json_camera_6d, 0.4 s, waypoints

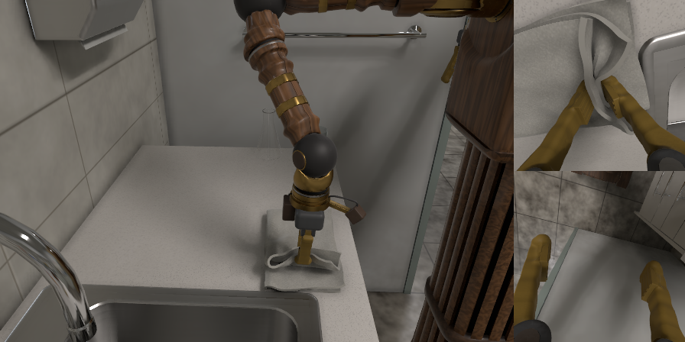R 564 -248 1051, 1 88 47, -100 -2 6, 100. L 87 157 742, -3 87 49, -7 49 -87, 5. Camera 538, -1 -88 -47
{"right": {"position": [0.564, -0.248, 1.051], "rotation": [-0.060, 0.468, -0.882, -0.998, -0.021, 0.056], "gripper": 0.100}, "left": {"position": [0.087, 0.157, 0.742], "rotation": [0.997, 0.061, -0.041, -0.066, 0.489, -0.870], "gripper": 0.005}}

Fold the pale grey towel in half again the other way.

{"right": {"position": [0.564, -0.248, 1.051], "rotation": [-0.060, 0.468, -0.882, -0.998, -0.021, 0.056], "gripper": 0.100}, "left": {"position": [0.087, 0.154, 0.741], "rotation": [0.997, 0.061, -0.041, -0.066, 0.489, -0.870], "gripper": 0.005}}
